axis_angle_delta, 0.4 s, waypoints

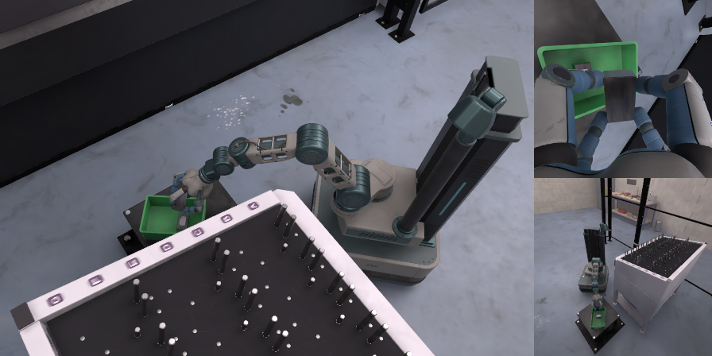R 738 217 471, 58 17 -80, 66 -67 34, 57, tips 0 -44 156, 32 0 156, 0 32 157, -43 0 157. Camera 381 966 1866, 4 -54 -84, -99 -16 5

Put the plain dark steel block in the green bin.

position: 8.3 0.4 -11.1; rotation: -0.45 0.89 -0.05 16.5; gripper: 4.2; thumb: 0.0 1.4 -0.4; index: -2.1 0.3 -0.9; middle: -0.1 -2.1 -0.8; ring: 2.4 0.3 -0.9
